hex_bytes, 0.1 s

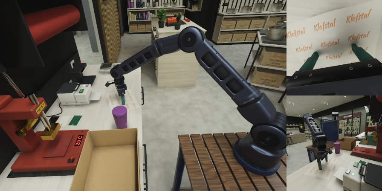R -184 673 922, 0 100 0, -34 0 94, 108. Camera 1586, -2 57 82, 100 3 0

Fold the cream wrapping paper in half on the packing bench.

7B07E98008028039A904C
